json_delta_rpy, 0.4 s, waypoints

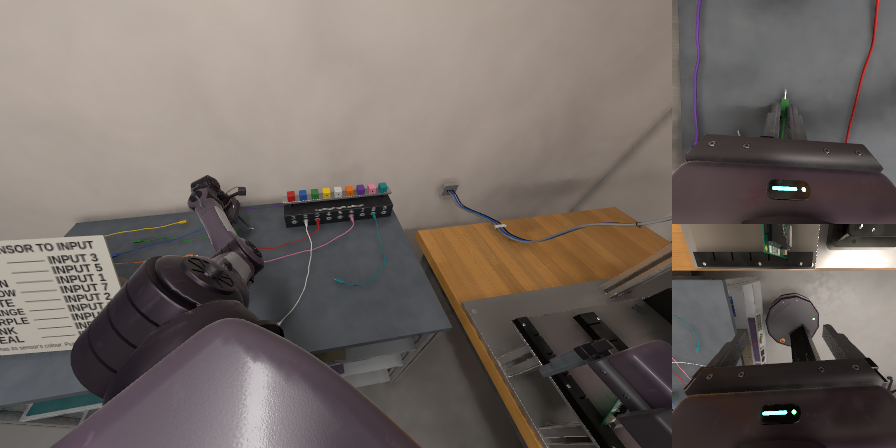R 325 -157 1118, 0 0 -100, -56 -83 0, 110. L 327 721 836, 27 -20 -94, -60 -80 0, 11. Base. Head 42 45. Camera 114 57 1463, 52 47 -71, 67 -74 0

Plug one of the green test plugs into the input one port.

{"left": {"position": {"x": 2.2, "y": -2.6, "z": 32.5}, "rotation": {"roll": 4.2, "pitch": -3.8, "yaw": 1.4}, "grip": 0.00}}
